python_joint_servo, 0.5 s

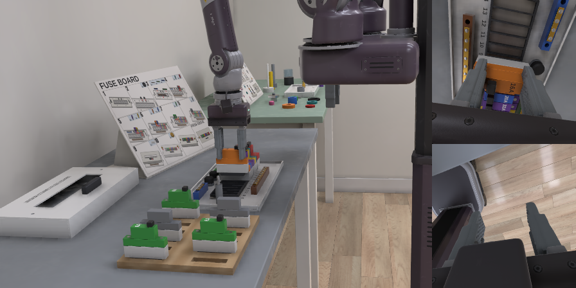R joints 62 28 40 113 -43 0 -19, 186 -426 131, 0 0 -100, 0 -100 0, 58. L joints -16 51 15 124 1 -10 -67, 323 114 93, 0 0 -100, 99 15 0, 44. Torso joints 834. Base. Camera -186 1347 427, 40 -89 -22, -92 -39 -6
right.servo_j([1.086, 0.485, 0.690, 1.972, -0.758, -0.004, -0.324])
right.gripper.move(0.058)
left.servo_j([-0.276, 0.896, 0.254, 2.163, 0.017, -0.172, -1.162])
left.gripper.move(0.044)
torso.move(0.834)
base.move(0.000, 0.000, 0.000)

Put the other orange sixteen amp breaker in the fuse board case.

right.servo_j([1.086, 0.487, 0.688, 1.973, -0.759, -0.004, -0.324])
left.servo_j([-0.283, 0.943, 0.263, 2.122, -0.003, -0.191, -1.136])
left.gripper.move(0.034)
